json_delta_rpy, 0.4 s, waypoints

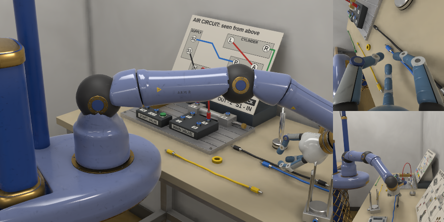R 560 -133 53, -20 77 -60, 15 -58 -80, 24, tips 0 -20 147, 17 10 146, -17 10 146. Base. Camera -334 -1049 731, 44 80 -40, 87 -49 0

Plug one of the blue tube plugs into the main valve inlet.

{"arm": {"position": {"x": -8.6, "y": 49.4, "z": -22.2}, "rotation": {"roll": 0.2, "pitch": 0.1, "yaw": 2.4}, "grip": 0.16, "thumb": {"thumb_x": 0.0, "thumb_y": 0.6, "thumb_z": -0.5}, "index": {"index_x": -0.9, "index_y": -0.4, "index_z": -0.5}, "middle": {"middle_x": 0.7, "middle_y": -0.3, "middle_z": -0.3}}}
